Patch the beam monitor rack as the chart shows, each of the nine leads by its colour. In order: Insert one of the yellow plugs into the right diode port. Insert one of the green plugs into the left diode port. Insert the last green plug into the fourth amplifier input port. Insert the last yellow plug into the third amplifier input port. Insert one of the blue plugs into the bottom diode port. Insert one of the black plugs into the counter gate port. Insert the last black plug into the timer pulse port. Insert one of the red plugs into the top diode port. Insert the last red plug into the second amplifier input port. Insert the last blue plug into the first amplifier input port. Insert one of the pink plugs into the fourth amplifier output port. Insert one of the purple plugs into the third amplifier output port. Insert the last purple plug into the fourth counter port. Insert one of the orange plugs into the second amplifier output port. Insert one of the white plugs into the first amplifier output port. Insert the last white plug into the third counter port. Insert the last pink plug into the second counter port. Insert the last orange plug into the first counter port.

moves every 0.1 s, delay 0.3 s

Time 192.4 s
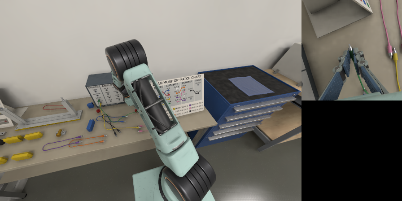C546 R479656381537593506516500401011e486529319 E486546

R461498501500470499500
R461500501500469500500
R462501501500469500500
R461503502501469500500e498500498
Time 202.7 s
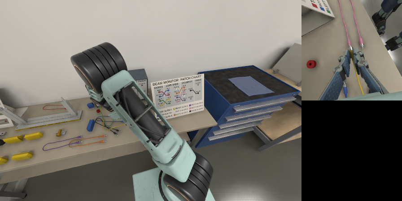C546 R466655354552585508515500401011e471530305 E486546

R472494517500470500500
R472495517501470501500
R473496517501470501500
R472496517500470500500e507494500
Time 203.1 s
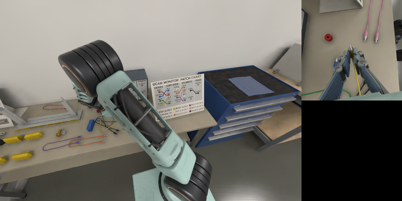C546 R455650360546585527551499414011e471528302 E486546

R472496517500470500500
R473496519501471501500
R473495520501470501500
R472496521500470501500
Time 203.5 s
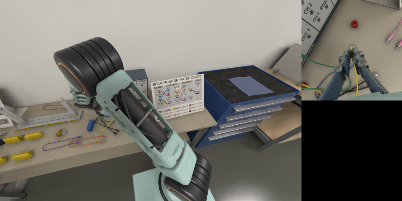C546 R442649367529585544584499445011e472526300 E486546

R473497523500471501500
R473499529501472500500
R475502532501476500500
R482505531500484501500
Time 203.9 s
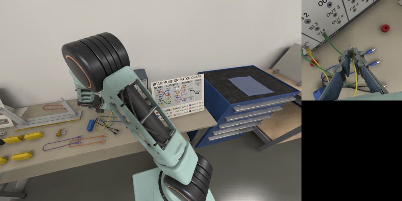C546 R430647376507585552599500487011e476525302 E486546

R491505524500493501500
R496503514
hold
hold
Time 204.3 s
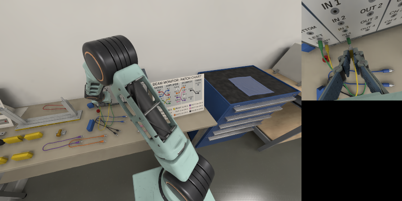C546 R420648389489585551598500522011e479529313 E486546

hold
R499500504499500500500
R498499509
R498500512
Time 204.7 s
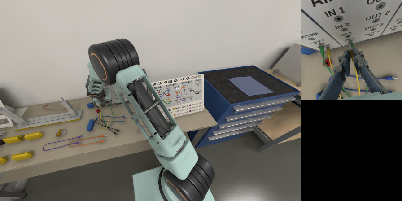C546 R419649391488585552597500523011e478530314 E486546

R498500511499500500500
R498500509
R498499508
R498499509
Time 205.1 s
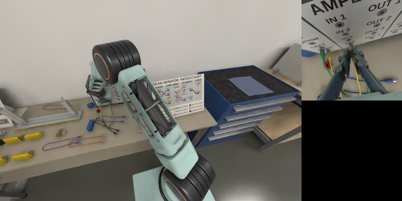C546 R418649394488585551597500523011e479532317 E486546

R498499511
R498500511
R498502511
R498499511
